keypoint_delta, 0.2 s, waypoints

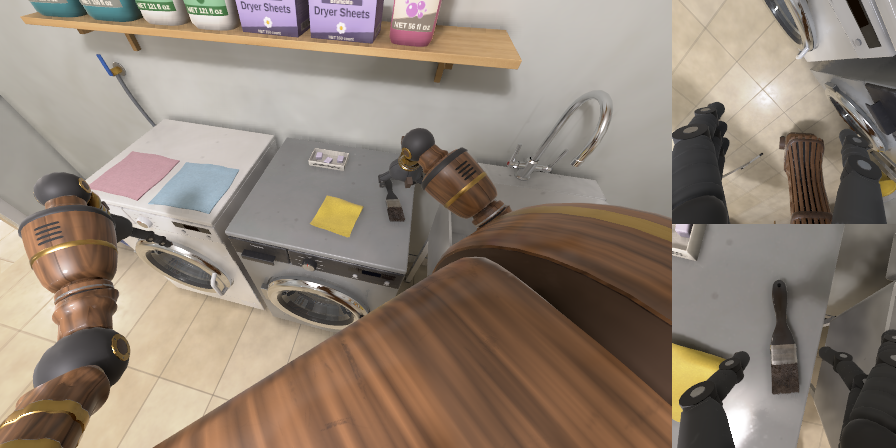R 203 569 626, 3 91 42, 100 -6 5, 81, tips 0 -50 145, 23 102 129, 0 49 147, -23 103 129. L -534 585 361, 0 100 0, 86 0 51, 126, tips 0 76 145, 23 -74 147, 0 -74 147, -23 -74 147. Camera 675, 0 78 62, 100 0 0

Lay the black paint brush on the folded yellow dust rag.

R501523501508501501492501500t500505500i500499501m500493500r500499501 L500500500
